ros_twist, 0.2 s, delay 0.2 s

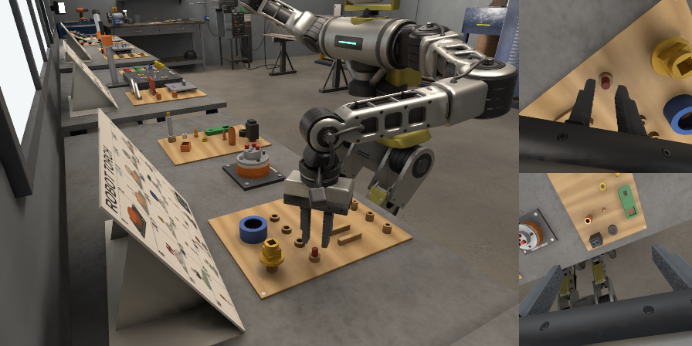R 368 -292 1141, 0 0 -100, -17 -99 0, 110. L 487 401 840, 0 0 -100, 64 -77 0, 26. Base. Camera 814 836 1236, -40 -81 -44, -89 45 -2

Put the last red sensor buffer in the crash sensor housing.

right_twist: {linear: {x: 0.000, y: 0.000, z: 0.000}, angular: {x: 0.00, y: 0.00, z: 0.00}}
right_gripper: {position: 0.110}
left_twist: {linear: {x: -0.004, y: 0.001, z: -0.054}, angular: {x: 0.00, y: 0.00, z: 0.00}}
left_gripper: {position: 0.026}
cmd_vel: {linear: {x: 0.000, y: 0.000}, angular: {z: 0.00}}
